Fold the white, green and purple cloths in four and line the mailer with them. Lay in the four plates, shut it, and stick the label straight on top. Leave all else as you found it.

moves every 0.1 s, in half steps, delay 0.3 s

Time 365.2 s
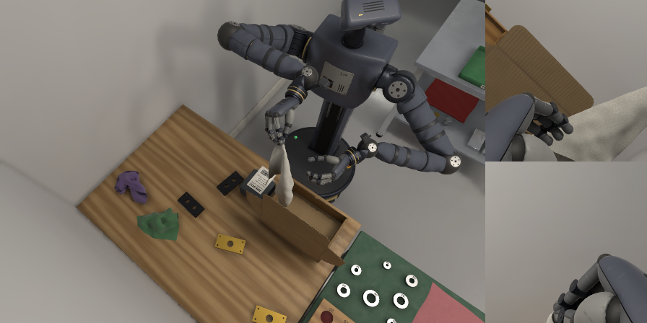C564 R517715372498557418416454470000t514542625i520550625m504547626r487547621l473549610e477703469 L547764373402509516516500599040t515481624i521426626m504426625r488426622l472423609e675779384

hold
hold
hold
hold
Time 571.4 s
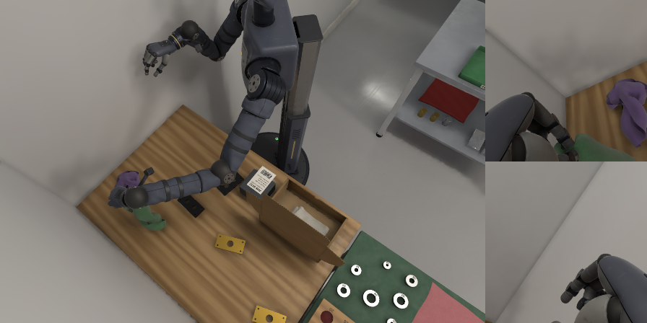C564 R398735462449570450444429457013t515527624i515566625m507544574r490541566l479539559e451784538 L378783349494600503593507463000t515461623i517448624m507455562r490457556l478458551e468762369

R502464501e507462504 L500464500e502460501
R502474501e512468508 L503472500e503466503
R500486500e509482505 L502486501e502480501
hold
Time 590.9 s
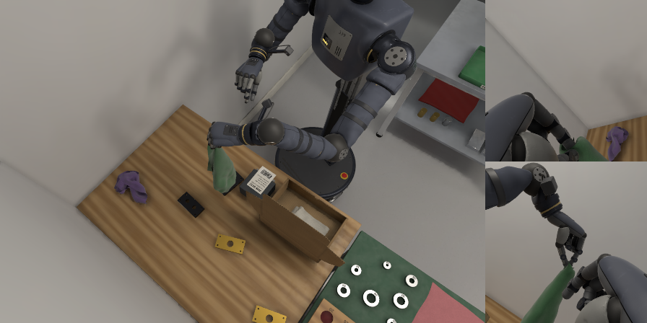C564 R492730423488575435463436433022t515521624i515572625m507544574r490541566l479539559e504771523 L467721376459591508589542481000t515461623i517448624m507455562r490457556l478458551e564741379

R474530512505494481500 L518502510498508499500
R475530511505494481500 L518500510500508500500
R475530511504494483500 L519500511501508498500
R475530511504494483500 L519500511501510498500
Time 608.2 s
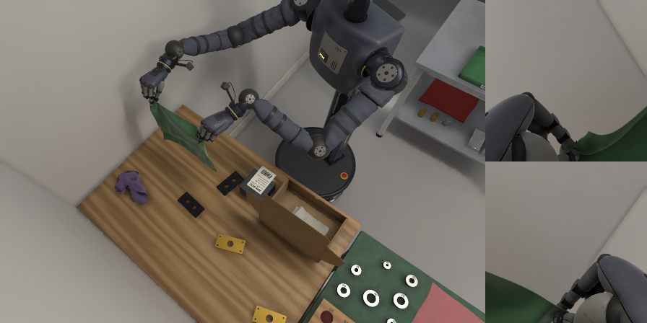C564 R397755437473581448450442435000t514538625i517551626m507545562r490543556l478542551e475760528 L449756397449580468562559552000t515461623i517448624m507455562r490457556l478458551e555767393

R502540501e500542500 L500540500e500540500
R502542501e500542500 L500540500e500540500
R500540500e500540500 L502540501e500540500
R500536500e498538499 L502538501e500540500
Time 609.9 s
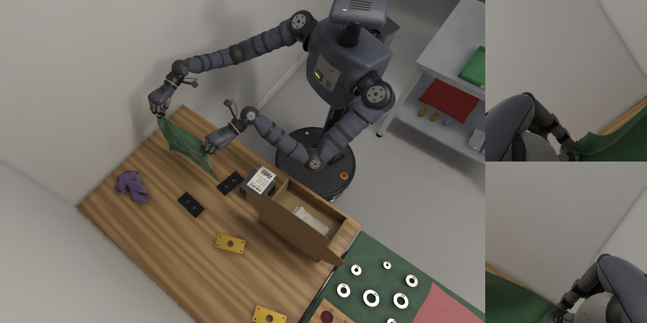C564 R397779437473581448450443435000t514538625i517551626m507545562r490543556l478542551e475784528 L449779397449580468562559552000t515461623i517448624m507455562r490457556l478458551e554791393

hold
R497504497 L498504496
R494510495 L496510492
R489520488 L495520488
R489530485 L494526485
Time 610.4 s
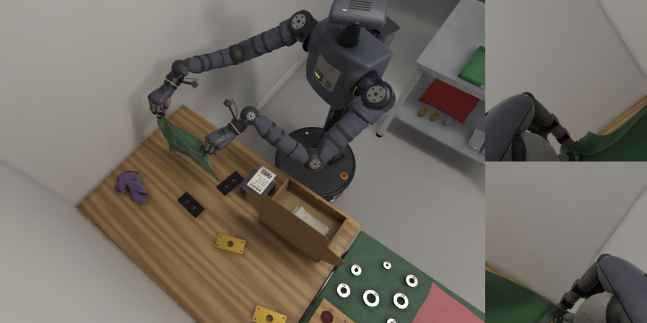C564 R397779437473581448450443435000t514538625i517551626m507545562r490543556l478542551e475784528 L449779396449580468562559552000t515461623i517448624m507455562r490457556l478458551e554791393

R494534492 L498532493
R502534504 L503534503
R511532515 L511532515
R518530523 L518532523
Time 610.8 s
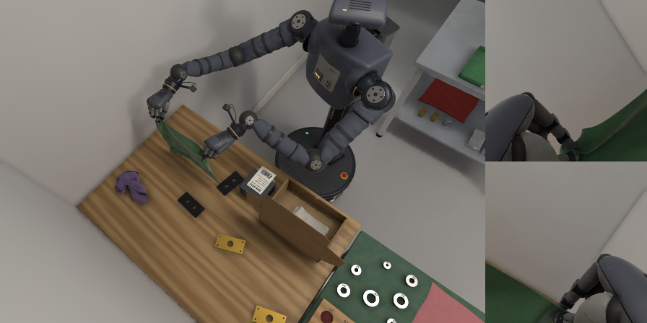C564 R395785435474581448450443435000t514538625i517551626m507545562r490543556l478542551e475785525 L448784394450580468562559552000t515461623i517448624m507455562r490457556l478458551e556793393

R519528524 L519530524
R519528524501500498500 L519530524e512516505
R520526522 L518530523501498498500
R519526524503500497500 L518528523503498497500
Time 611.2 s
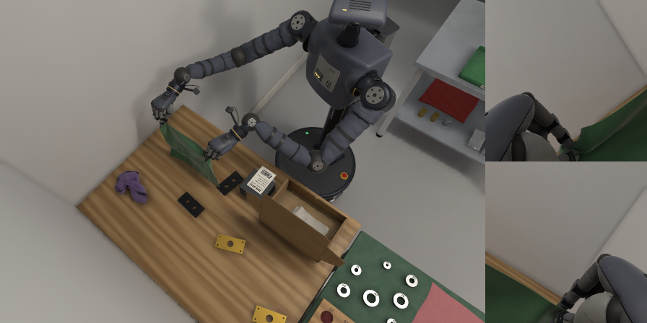C564 R398791439473581448450442435000t514538625i517551626m507545562r490543556l478542551e478790530 L451791398449580468562559552000t515461623i517448624m507455562r490457556l478458551e559798395

R521528525503500497500 L516526527503500497500
R521528528504500495500 L518526528504500495500
R519526527505500497500 L521526528505500497500
R518524525505500497500 L521526528505500497500
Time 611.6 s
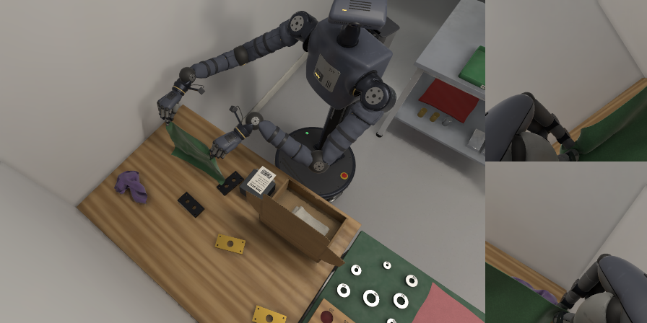C564 R402797444475583450449444434000t514538625i517551626m507545562r490543556l478542551e481794537 L455798403451581469562558553000t515461623i517448624m507455562r490457556l478458551e562802396

R519526527505500497500 L521524525504500495500
R519524527504498495500 L519522527504500495500
R519522527505498494500 L521520528507500495500
R519522527507500495500 L521520528507500495500e509510508
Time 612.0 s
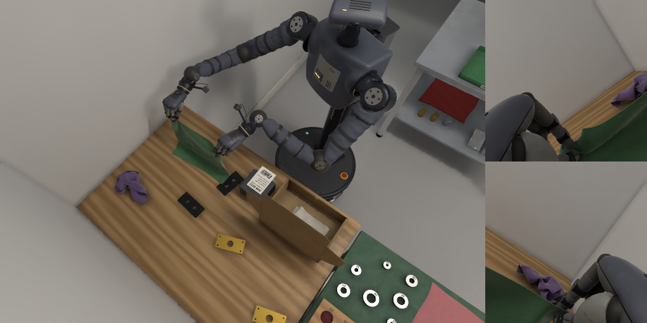C564 R407803450477585453448448432000t514538625i517551626m507545562r490543556l478542551e484796543 L459803409453584472564554555000t515461623i517448624m507455562r490457556l478458551e564806399

R521520525507500495500 L519520527507500495500e508508506
R521520525507500495500 L522522527507500495500
R521518525507500495500 L522520527507500495500
R521518528507500495500 L522518527507500495500
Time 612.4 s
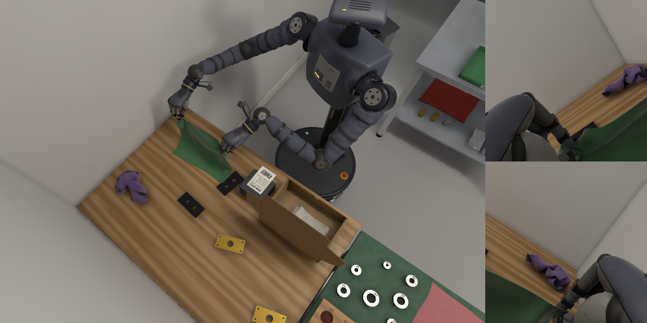C564 R411808456480588456446453430000t514538625i517551626m507545562r490543556l478542551e486797549 L464808415456586476565549557000t515461623i517448624m507455562r490457556l478458551e566808401

R522520529508500494500 L521518528508500494500
R521518531508500494500 L522516529508500494500
R520516530507500495500 L522514529507500495500
R521514528507500495500 L522514529507500495500
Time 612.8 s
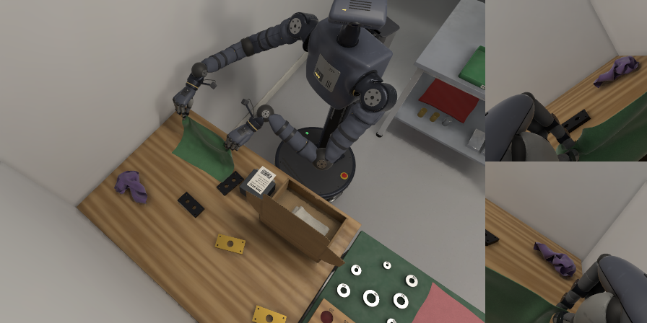C564 R416812462483591461444459428000t514538625i517551626m507545562r490543556l478542551e489797555 L469812421459589481567544560000t515461623i517448624m507455562r490457556l478458551e568811404

R522514527507498495500 L522516529505500494500
R522514529507500495500 L522516529505500494500e507508511
R522514529504500495500 L521512528505500497500e506508508
R522514529504500495500 L521510528505500497500
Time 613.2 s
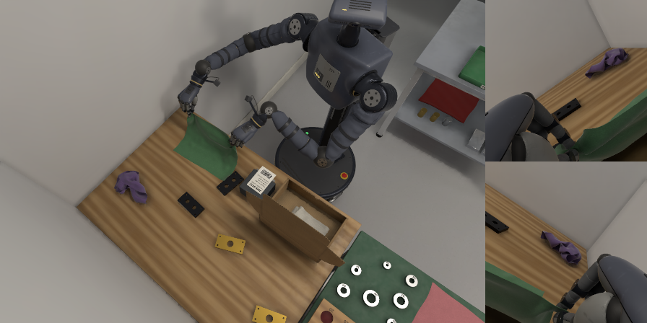C564 R421815468487593466443464426000t514538625i517551626m507545562r490543556l478542551e491796561 L474816428463592485569538562000t515461623i517448624m507455562r490457556l478458551e570814408

R518510523505500497500 L516508521
R510504513 L510504513503500497500
R505500504
R502500501
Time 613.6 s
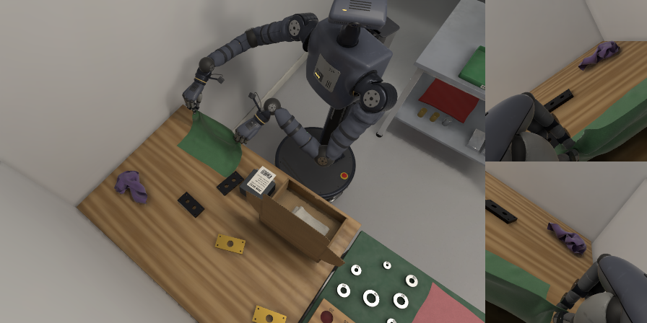C564 R425818474489594469442469425000t514538625i517551626m507545562r490543556l478542551e494795568 L478818433465593488570534563000t515461623i517448624m507455562r490457556l478458551e571815410

hold
hold
hold
hold
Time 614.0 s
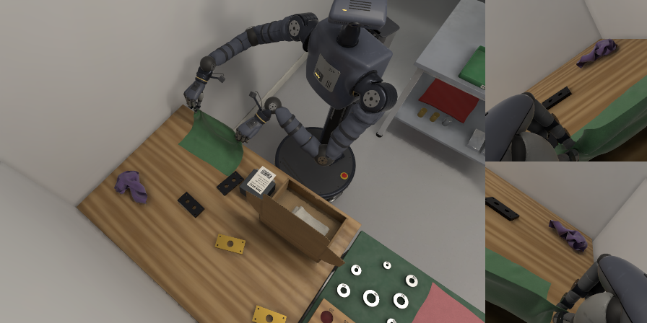C564 R426818475490595469442469425000t514538625i517551626m507545562r490543556l478542551e494794568 L478818434466593489570533563000t515461623i517448624m507455562r490457556l478458551e571816411

hold
R498494496 L498496496499500502500
R494488492499500502500 L494490492
R486480483497500503500 L489480483497500503500
R481474476496500505500 L484472476496500505500
R478468473496500507500 L479468472493500505500
R476466472496500507500 L476466472493500505500
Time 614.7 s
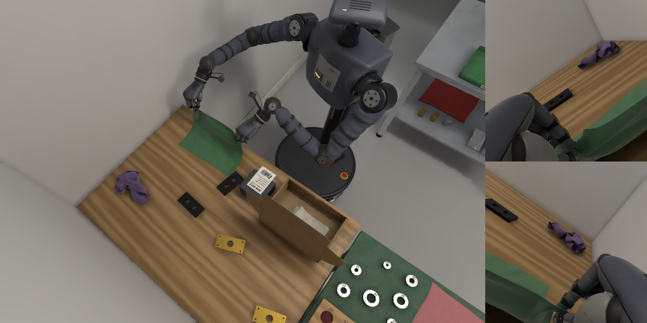C564 R424816473488594468442468425000t514538625i517551626m507545562r490543556l478542551e493794566 L477816432465593488570535563000t515461623i517448624m507455562r490457556l478458551e570815410

R475466471495502506500 L475466474493500505500
R476468469495502506500 L474468475493500505500
R475466471495500506500 L474468472495500506500e481478482
R475466471495500506500 L475468471495500506500
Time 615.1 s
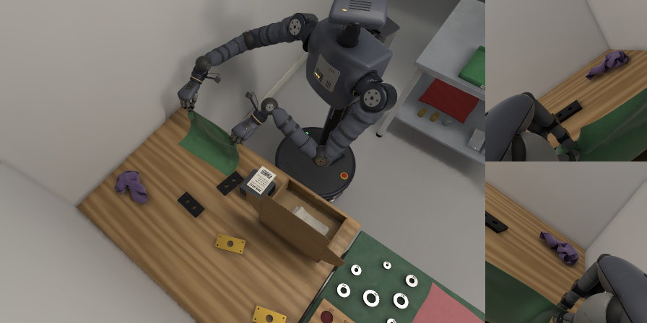C564 R419809467484593465443463426000t514538625i517551626m507545562r490543556l478542551e489794560 L472809426462591483568540561000t515461623i517448624m507455562r490457556l478458551e567811407

R475468471495500506500 L473470470493500505500
R476468469493500505500 L472470471493500505500
R474468472493500505500 L474468472493500505500
R472466474493500505500 L474468472493500505500
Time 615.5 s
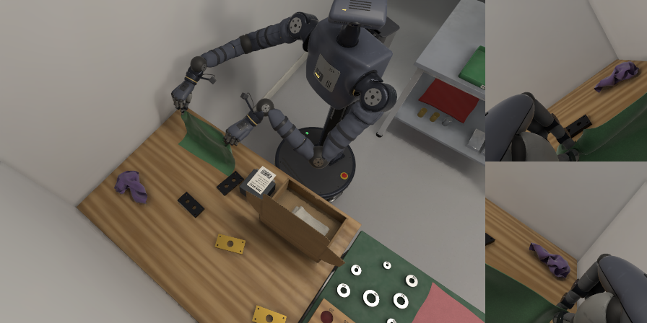C564 R413802460480590462445458428000t514538625i517551626m507545562r490543556l478542551e485793553 L466802420458588479567545559000t515461623i517448624m507455562r490457556l478458551e563807404

R472466474492502506500 L472468471493500505500
R472468471492502506500 L473470470495500506500
R472470471493500505500 L475470471494500508500
R473472470493500505500 L475472471492500506500
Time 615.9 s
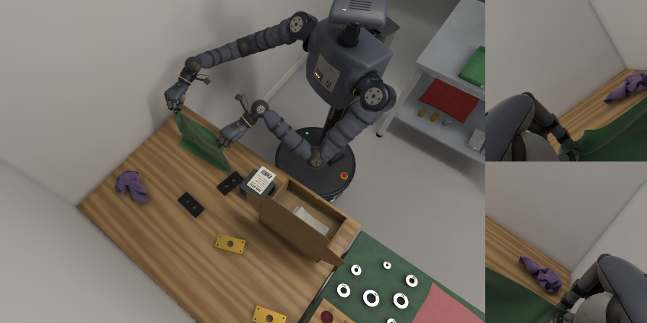C564 R407795454477588458447452430000t514538625i517551626m507545562r490543556l478542551e481792546 L459795414455586475565550557000t515461623i517448624m507455562r490457556l478458551e559803402

R473474470492500506500 L472472471493500505500e486474483
R472476468492500506500 L470472470493500505500
R470476470493500505500 L469476469492500506500
R470478470493500505500 L470480467492500506500
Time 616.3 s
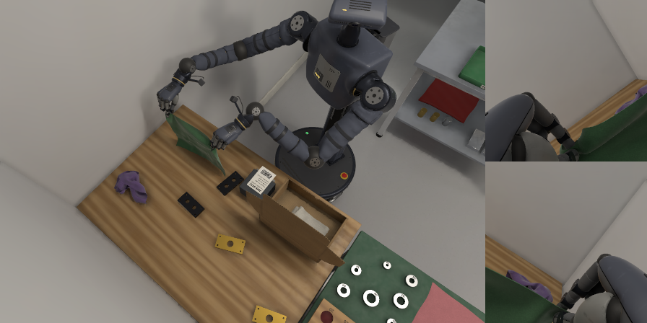C564 R401789448474584453449447433000t514538625i517551626m507545562r490543556l478542551e478789538 L453789407452583471563556554000t515461623i517448624m507455562r490457556l478458551e556798399

R470480467492500506500 L470482467493500505500
R469482466492502506500 L469482469493500505500
R468482463492502506500 L469484469492502506500
R468484463494500508500 L469484466492500506500
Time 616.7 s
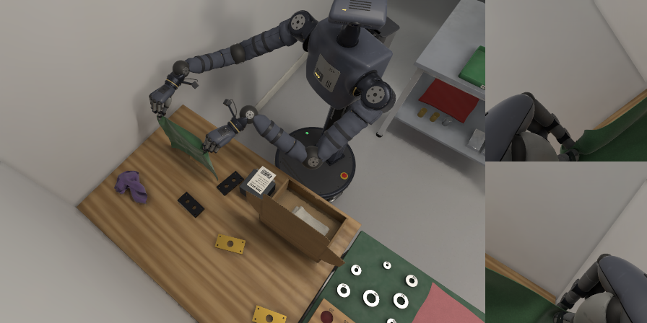C564 R394784441471581449451441436000t514538625i517551626m507545562r490543556l478542551e476786530 L446784400449579466561561551000t515461623i517448624m507455562r490457556l478458551e554794397

R469486466493500505500 L468486463492500506500
R470488470493500505500 L469488466495500506500
R478492476 L478492473496500505500
R489496485497502503500 L489496485497500503500
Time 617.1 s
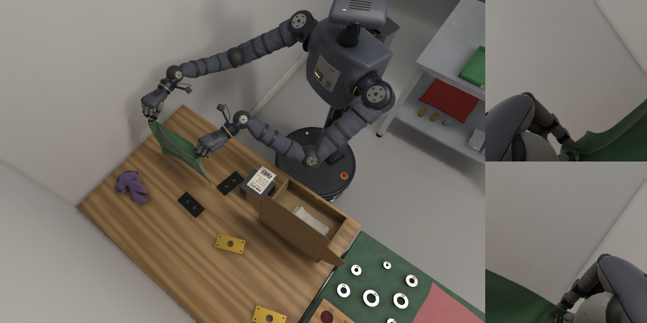C564 R387780433467577445453436439000t514538625i517551626m507545562r490543556l478542551e474781519 L439781393446575462558566547000t515461623i517448624m507455562r490457556l478458551e551790396

R495496493497502503500 L496496492497500503500
hold
hold
hold
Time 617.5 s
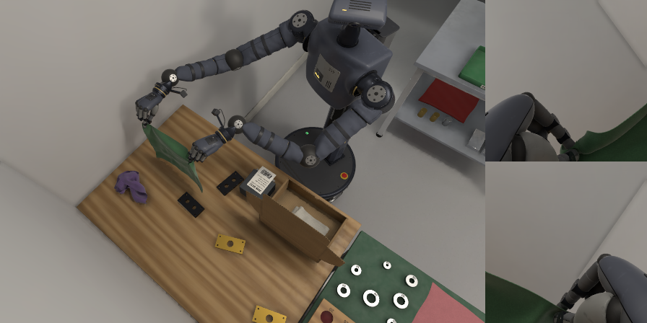C564 R383779429465574443455433441000t514538625i517551625m507545562r490543556l478542551e473778514 L436780389444573461556569546000t515461623i517448624m507455562r490457556l478458551e550788396

hold
hold
L502500501
hold
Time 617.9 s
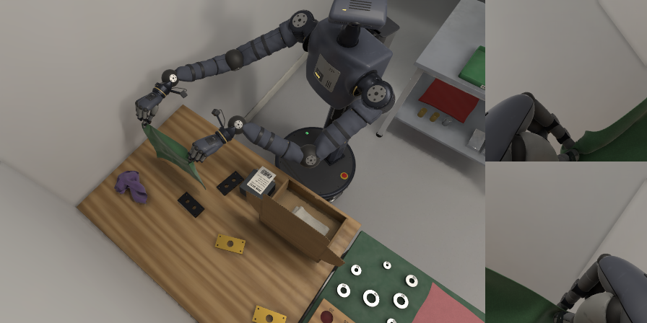C564 R383779429465574443455433441000t514538625i517551625m507545562r490543556l478542551e473778514 L436780388443572461556569546000t515461623i517448624m507455562r490457556l478458551e550788396

hold
hold
hold
hold
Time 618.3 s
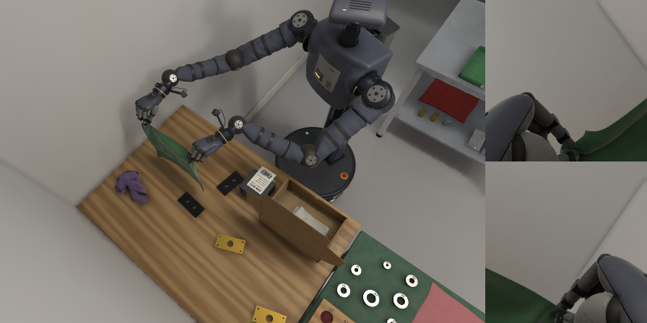C564 R383779429465574443455433441000t514538625i517551625m507545562r490543556l478542551e473778514 L436780389443572461556569546000t515461623i517448624m507455562r490457556l478458551e550788396

hold
hold
hold
hold
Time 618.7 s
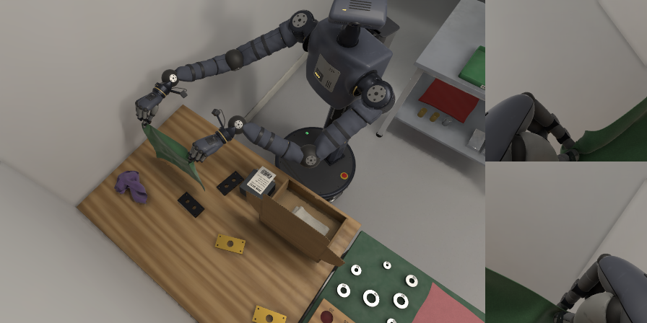C564 R383779429465574443455433441000t514538625i517551625m507545562r490543556l478542551e473778514 L436780389444572461556569546000t515461623i517448624m507455562r490457556l478458551e550788396

hold
hold
hold
hold
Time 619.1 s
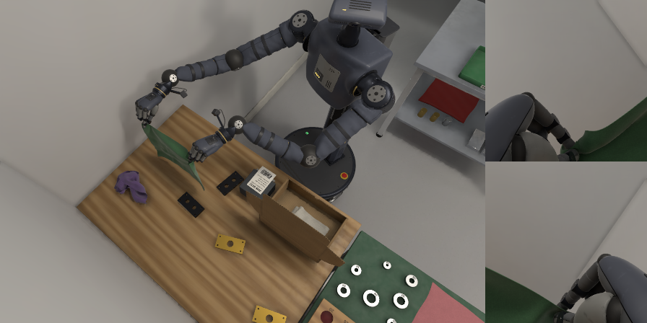C564 R383779429465574443455433441000t514538625i517551625m507545562r490543556l478542551e473778514 L436780389444572461556569546000t515461623i517448624m507455562r490457556l478458551e550788396

hold
R498506499 L498506499
R497514497 L495512496e501498496
R495526496 L495522493
R494536495 L496530492
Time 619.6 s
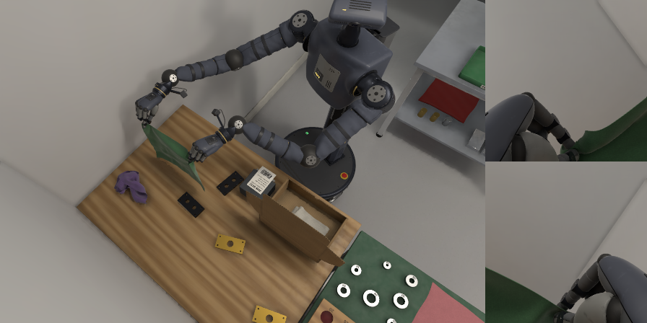C564 R383779429465574443455433441000t514538625i517551625m507545562r490543556l478542551e473778514 L436780389443572461556569546000t515461623i517448624m507455562r490457556l478458551e550788396

R495540496 L500538497501500498500
R500538500 L503536503
R507536511501500498500 L508534509501500498500
R513532516504500498500 L511532515503500497500
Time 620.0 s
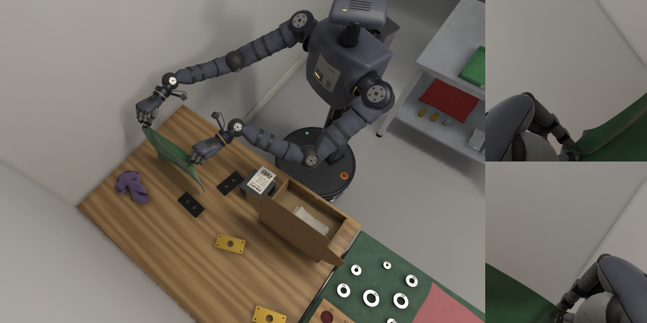C564 R382785428465574443455433441000t514538625i517551625m507545562r490543556l478542551e474780512 L435785387444573461556569546000t515461623i517448624m507455562r490457556l478458551e551790396

R518530523504500498500 L516532521503500497500
R519530527505500497500 L521532528504500498500
R524532531505500497500 L524530531505500497500
R525530532504500495500 L524530531507500495500e515516504
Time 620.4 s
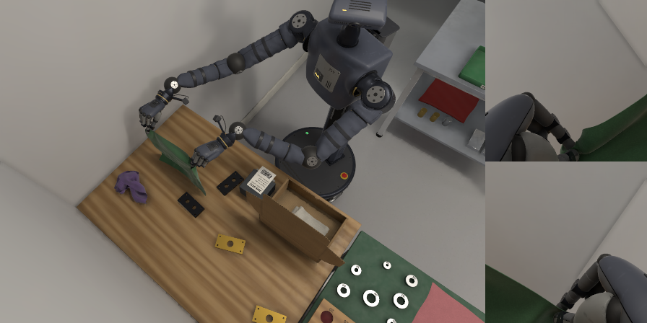C564 R384793431466575444454435440000t514538625i517551625m507545562r490543556l478542551e476785515 L436793390445574462558567547000t515461623i517448624m507455562r490457556l478458551e553794397

R524530531505500494500 L524530531507500495500
R521528531507500495500 L524528531505500494500
R521530528507500495500 L522528529505500494500
R519530527504500495500 L521526528505500497500
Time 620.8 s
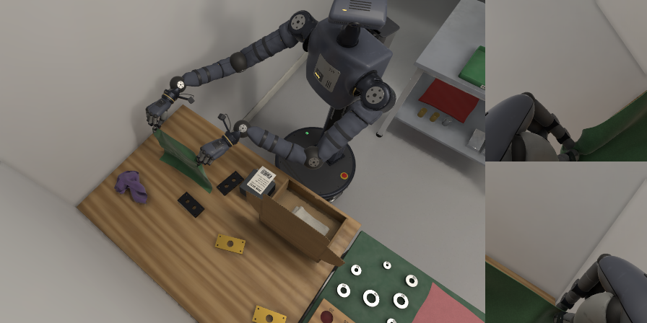C564 R389800437468578447452438438000t514538625i517551626m507545562r490543556l478542551e479790524 L442799396447577465559564550000t515461623i517448624m507455562r490457556l478458551e557798399

R518528528505498497500 L519528527505500497500
R519528527507498495500 L519528527507500495500
R519526527507500495500 L519528527507500495500
R519526527505500494500 L519528527505500494500
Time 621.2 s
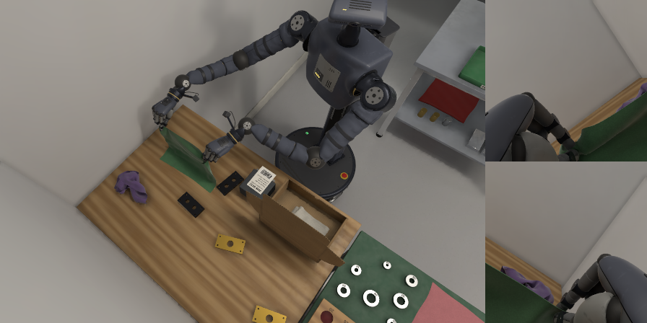C564 R393807443470581450450442435000t514538625i517551626m507545562r490543556l478542551e481794531 L447806403449580468561560552000t515461623i517448624m507455562r490457556l478458551e560803401

R521526528505500497500 L521528528505500494500
R521526528505500497500 L521526528505500497500e510514506
R521528528507500495500 L521528525505500497500
R521526528505500494500 L521526525507500495500
